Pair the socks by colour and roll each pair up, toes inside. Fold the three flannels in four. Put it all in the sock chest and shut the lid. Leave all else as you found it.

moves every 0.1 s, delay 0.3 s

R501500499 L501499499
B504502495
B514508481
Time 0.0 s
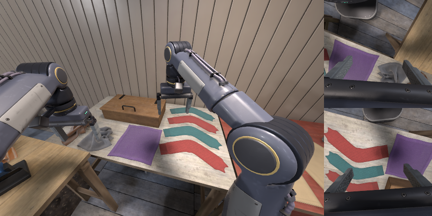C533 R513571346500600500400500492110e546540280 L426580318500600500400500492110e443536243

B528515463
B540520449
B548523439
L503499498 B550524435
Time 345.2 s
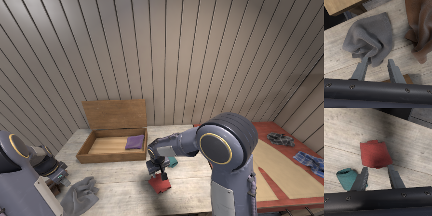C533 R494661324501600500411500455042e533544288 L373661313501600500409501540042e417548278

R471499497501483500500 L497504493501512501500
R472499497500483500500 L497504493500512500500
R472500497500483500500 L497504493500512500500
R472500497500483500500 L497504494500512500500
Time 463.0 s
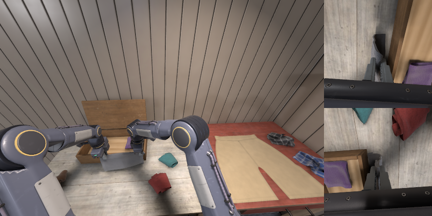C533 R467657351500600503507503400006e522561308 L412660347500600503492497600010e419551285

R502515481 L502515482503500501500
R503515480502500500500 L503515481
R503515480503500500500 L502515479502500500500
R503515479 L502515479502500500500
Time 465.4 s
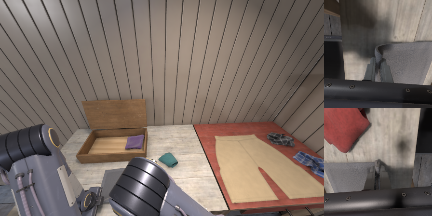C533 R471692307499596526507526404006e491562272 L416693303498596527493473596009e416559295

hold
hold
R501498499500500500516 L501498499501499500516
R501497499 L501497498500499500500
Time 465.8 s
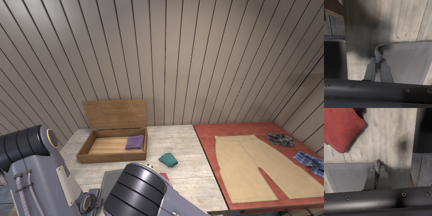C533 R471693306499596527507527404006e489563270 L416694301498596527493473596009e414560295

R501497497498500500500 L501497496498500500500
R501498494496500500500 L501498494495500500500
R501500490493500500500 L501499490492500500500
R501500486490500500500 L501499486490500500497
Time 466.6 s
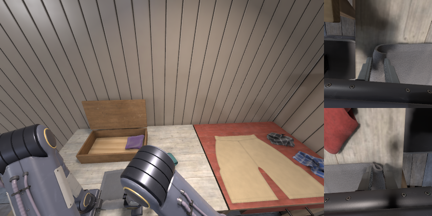C533 R471693301499599515507515401022e494561279 L416693297499599515492485599025e416557293

R501489496495500500500 L501488497495500500500
R501482500497500500511 L500480500497500500511
R502480503498500500500 L499479503498500500500
R501483507498500500513 L499483506498500500514
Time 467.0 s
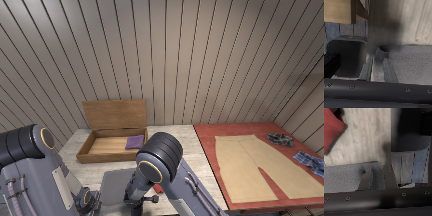C533 R471692296500600503507503400022e500561288 L416692291500600503492497600022e417556291

R501487514 L499487514
R500489520500500500503 L499489521
R500491527 L498490527
R499491533 L498491532500500500505
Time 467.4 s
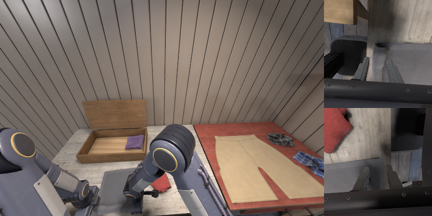C533 R471684298500600500507500400036e508557292 L416684294500600500492500600036e418549281

R499493535500500500500 L498493535
R499496532500500500503 L498496532
R500498527 L498497526
R500499519 L499498519501500500500
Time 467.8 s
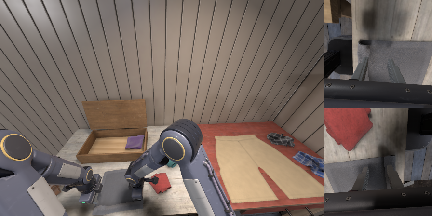C533 R471681311500600500508500400039e513557298 L414681306500600500492500600041e418548279

R501499509 L500499510
hold
hold
hold
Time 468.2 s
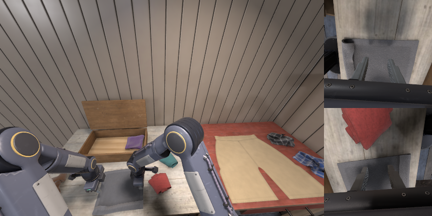C533 R470680321500600500508500400042e517560304 L413680316500600500492500600041e418550282

R499505498500499500500 L500504496
R496511496 L498510493500499500500
R494518495500498500500 L496518490500498500500
R494521494500498500500 L495522489500498500500
R494522494500498500500 L496521490500498500500
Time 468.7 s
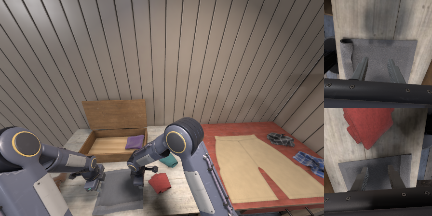C533 R470681321500600500508500400042e516560304 L413681317500600500492500600041e417551283

R495519495501498500500 L497519492500498500500
R497517497501498500500 L499517494
R500515498 L500515497500499501500
R501511499500499501500 L501511499
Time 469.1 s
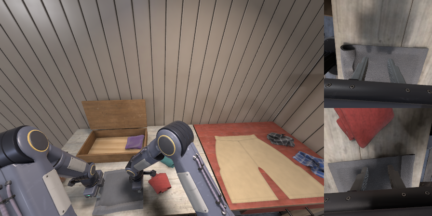C533 R467689319500600500511500401042e510566306 L411689313500600500489500599041e415556289

R501508500 L501507499
R501505500 L501505499
R501503499 L500503499
hold
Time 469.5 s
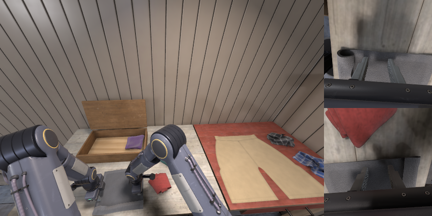C533 R466696318500600500513500401042e506570307 L411696311500600500488500599041e414560295

hold
hold
R501501499 L501500500
L501501500
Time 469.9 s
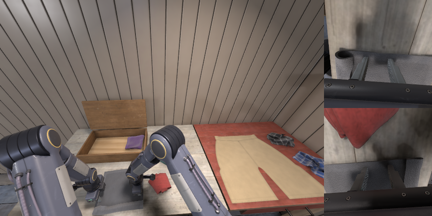C533 R466698318500600500513500401042e505571307 L410698311499600500488500599041e414562296

hold
R501501499
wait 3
R501501499500500500492 L501501499500500500493
hold
hold
L501500499500500500504
hold
L501501499
R501502499500500500493 L501501499500500500493
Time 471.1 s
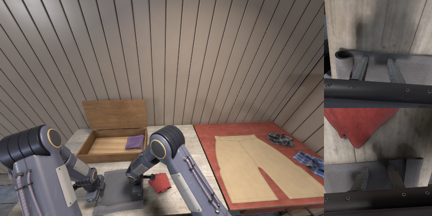C533 R466698319500600500513500401042e505571307 L410698311499600500488500599035e413562297

hold
R501501499
hold
L501501499
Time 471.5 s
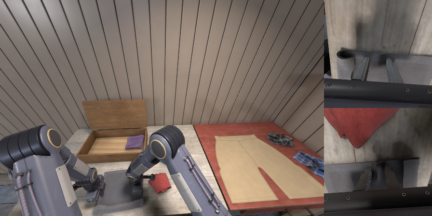C533 R466698318500600500513500401028e505572307 L410698311500600500488500599035e413562297

hold
R501501499500500500493 L501501499500500500492
hold
hold
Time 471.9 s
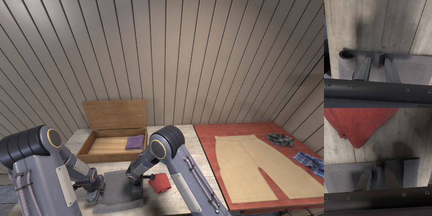C533 R466698318500600500513500401028e505572307 L410698311500600500488500599028e413562297

hold
hold
hold
R501501500500500500492 L501501499500500500493
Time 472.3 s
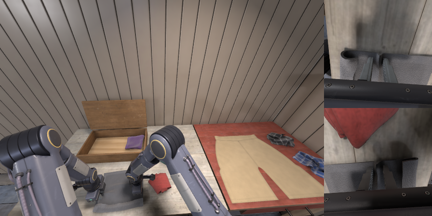C533 R466698318500600500513500401021e505571307 L410698311500600500488500599021e413562297

hold
hold
L501501499500500500504
hold
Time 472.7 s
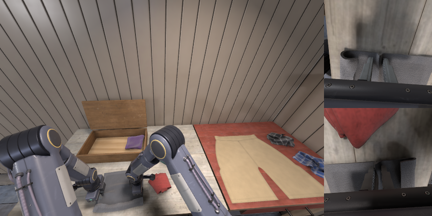C533 R466698318500600500513500401014e505572307 L410698311500600500488500599021e413562297

hold
R501502499500500500493 L501501499500500500493
R501501499500500500493 L501501499500500500493
R501501500500500500493 L501501499500500500493
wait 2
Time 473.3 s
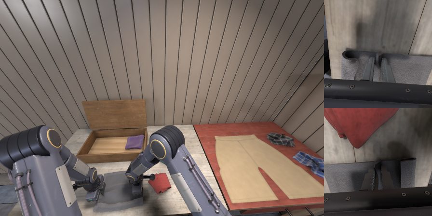C533 R466698318500600500513500401014e505572307 L410698311500600500488500599015e413562297

hold
hold
hold
hold
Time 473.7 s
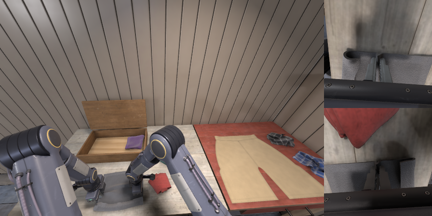C533 R466698319500600500513500401006e505572307 L410698312500600500488500599007e413562297

hold
R502501499
hold
hold
hold
hold
hold
R501502499
hold
hold
R502501499
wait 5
R501502499
hold
R501501499
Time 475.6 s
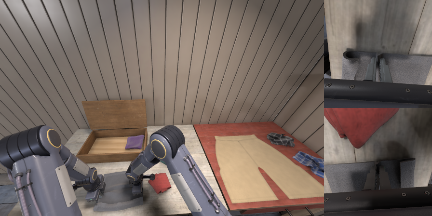C533 R466698319500600500513500401006e505572307 L410698312500600500488500599007e413562297

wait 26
R502497499 L501496498
R502492499 L500491499
R502485499 L500484499
R502478500500501500500 L501478500
R502474501 L501473502501500500495
R502473503500501500500 L501472504
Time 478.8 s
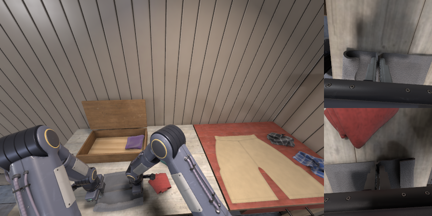C533 R467696318500600500513500401005e506570307 L410696311500600500488500599006e414561295

R501471508500501500500 L500471509500501500500
R501470513500502500500 L500470515
R501471516 L500470519500502500500
R501472517500501500500 L501472520
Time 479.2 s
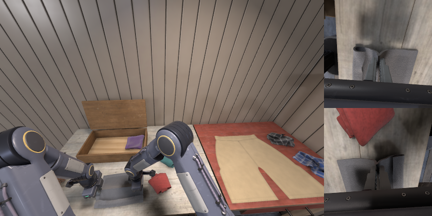C533 R467686319500600500512500401005e511564305 L410686312500600501487499599006e415553286

R500473519500502500500 L500473521500501500500
R500476519 L500476521500501500500
R501478520500501500500 L500478522500501500500
R502480521 L501481523500501500500
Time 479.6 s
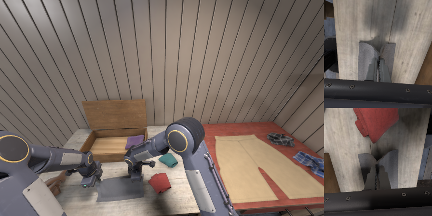C533 R467674326500600500510500401005e518560305 L410673320500600500490500599004e416549278

R501483520500501500500 L501483522
R501487518 L501486519500501500500
R501491514 L501490515
R501494510 L501494510
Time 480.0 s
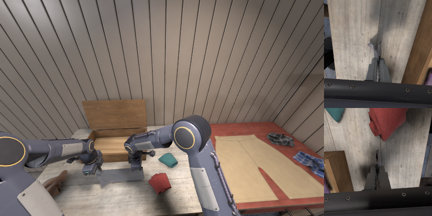C533 R467664335500600500508500400005e523559306 L410664330500600500491500600004e417548277

R502496505 L501496505
hold
hold
hold
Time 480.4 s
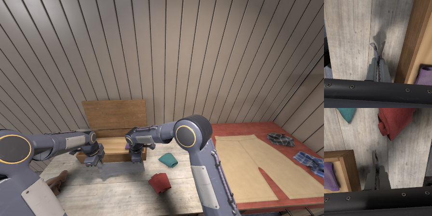C533 R467660341500600499508499400005e524560307 L410660336500600500492500600004e418548279

R501500499
hold
R501500499
R501500499
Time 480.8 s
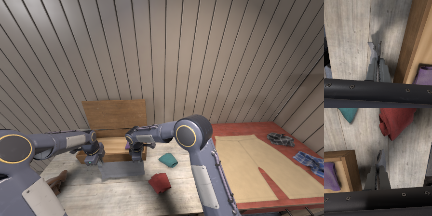C533 R467660342500600500507500400005e524560307 L410660337500600500492500600004e418548279

hold
hold
hold
hold
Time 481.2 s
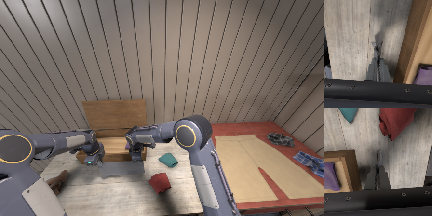C533 R467660342500600500508500400005e524560307 L410660337500600500492500600004e418548279

hold
hold
hold
hold
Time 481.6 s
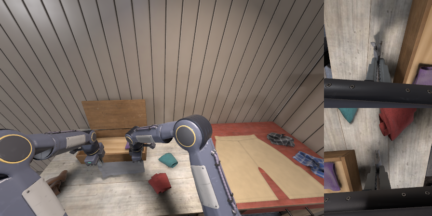C533 R467660342500600500507500400005e524560307 L410660337500600500492500600004e418548279

hold
hold
hold
hold
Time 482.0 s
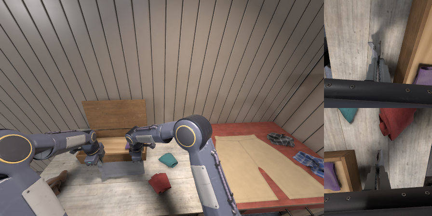C533 R467660342500600500507500400005e524560307 L410660337500600500492500600004e418548279

hold
hold
hold
hold
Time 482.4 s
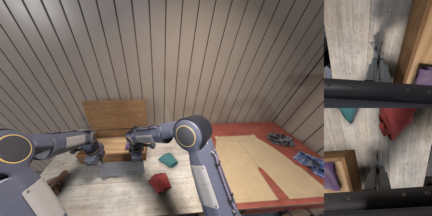C533 R467660342500600500507500400005e524560307 L410660337500600500492500600004e418548279

hold
hold
hold
hold
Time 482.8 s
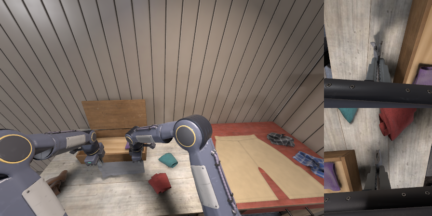C533 R467660342500600500507500400005e524560307 L410660337500600500492500600004e418548279

hold
hold
hold
hold
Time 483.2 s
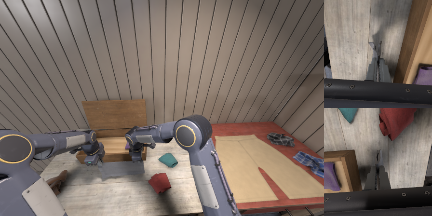C533 R467660342500600500507500400005e524560307 L410660337500600500492500600004e418548279

hold
hold
hold
hold
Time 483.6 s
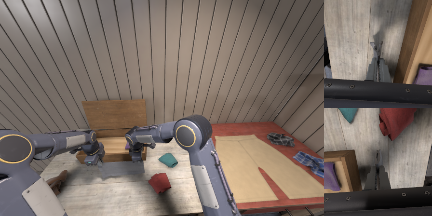C533 R467660342500600500507500400005e524560307 L410660337500600500492500600004e418548279

hold
hold
hold
hold
